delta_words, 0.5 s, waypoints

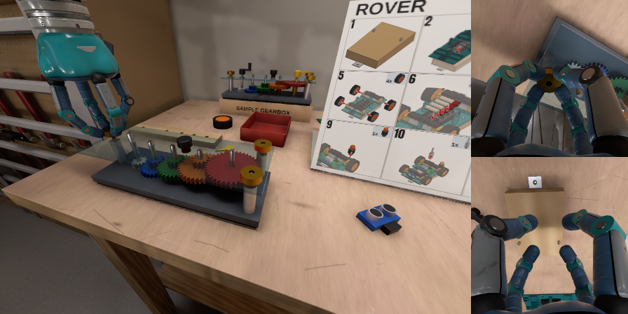R 649 58 -40, 0 100 0, -43 0 90, 37, tips 0 -25 123, 26 0 123, 0 25 123, -25 0 123. L -210 111 264, 0 100 1, 58 -1 82, 18, tips 0 14 123, 15 0 123, 0 -17 123, -17 0 123. Base. Head 26 33. Camera 198, 0 55 84, 100 0 0

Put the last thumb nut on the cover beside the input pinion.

R right 0 close 1t500500500i500500500m500500500r500500500 L near 2 cw 35 close 14t499482490i479499488m496526485r524499486 B500500500
